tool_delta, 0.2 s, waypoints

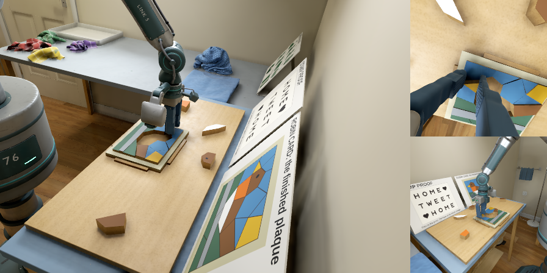R -72 500 730, 0 100 1, -30 1 -95, 26. Camera 554, 5 58 81, 100 -9 0

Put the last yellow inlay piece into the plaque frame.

R499500500500500500505
